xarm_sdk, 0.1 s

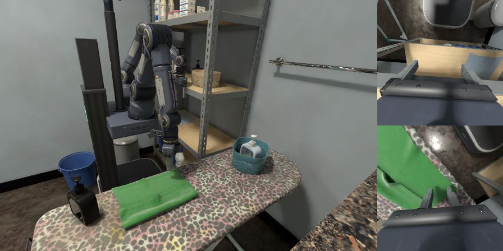R 59 -527 698, -3 -4 -100, 60 80 -5, 34. L 374 -48 892, 0 0 -100, 0 100 0, 110. Camera -237 -1126 1197, 50 77 -41, 85 -53 4
right.set_servo_cartesian([59.0, -526.5, 698.4, -177.1, 0.2, 142.9])
right.set_gripper_position(266)
left.set_servo_cartesian([374.3, -47.6, 891.9, 179.9, -0.1, 180.0])
left.set_gripper_position(850)

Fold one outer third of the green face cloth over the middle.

right.set_servo_cartesian([80.5, -518.6, 689.6, -179.3, 0.1, 140.9])
left.set_servo_cartesian([374.2, -47.6, 891.9, 179.9, -0.1, 180.0])
